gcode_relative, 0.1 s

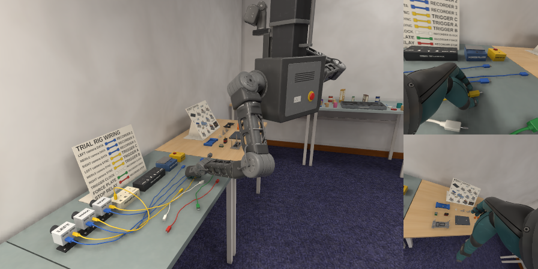R 399 -352 552, 0 0 -100, 100 0 0, 96, tips 15 -12 123, 21 106 124, 4 106 125, -13 107 122. L 380 276 14, 38 -52 -77, -83 -56 -3, 13, tips 16 -27 124, 15 -67 125, 6 -44 74, -10 -41 66. Base. Camera -694 1004 681, 77 -56 -30, -60 -80 -4

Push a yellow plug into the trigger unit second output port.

T2 G91 G1 X0.0 Y0.0 Z0.0 A0.0 B0.0 C0.0 S9.2
T2 M100 (thumb) 1.0 -6.0 0.0
T2 M100 (index) 0.2 4.1 0.0
